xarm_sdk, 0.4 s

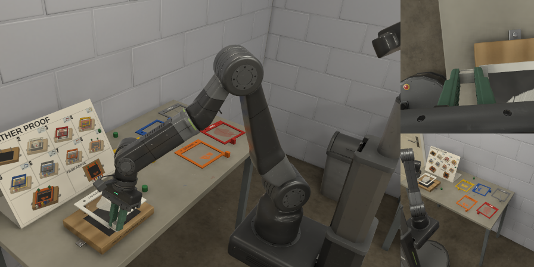R 415 374 100, 0 31 -95, 100 -1 0, 19. Base. Camera -179 876 863, 47 -72 -51, -82 -57 6
arm.set_servo_cartesian([415.2, 374.5, 100.0, -180.0, -17.9, 89.1])
arm.set_gripper_position(147)
base.move(0.0, 0.0, 0.0)

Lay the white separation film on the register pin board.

arm.set_servo_cartesian([416.2, 375.4, 90.5, -180.2, -17.9, 89.6])
arm.set_gripper_position(3)
base.move(0.0, 0.1, 0.0)
